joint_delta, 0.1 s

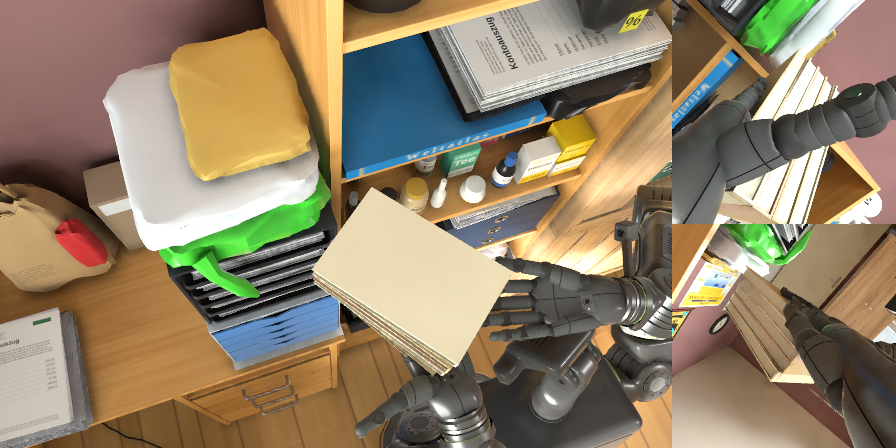R joints 146 11 -39 98 -115 52 64, 198 102 1544, 15 53 84, 22 81 -55, 31, tips 55 104 74, 27 145 95, 4 154 101, -18 146 96, -40 123 85. L joints 52 137 47 108 -91 59 56, 196 252 1545, 48 -1 88, -87 -12 47, 96, tips 122 -3 33, 34 -149 90, 6 -158 97, -23 -148 93, -50 -124 82. Torso joints 156. Camera 64 396 2215, 37 -12 -92, -32 -95 0

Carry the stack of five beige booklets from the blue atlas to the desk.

R513433466427464453495499t500500500i500499501m500498502r501497502l500499500 L514489460481452526461500t499502499i500502503m500502503r500501501l500500501
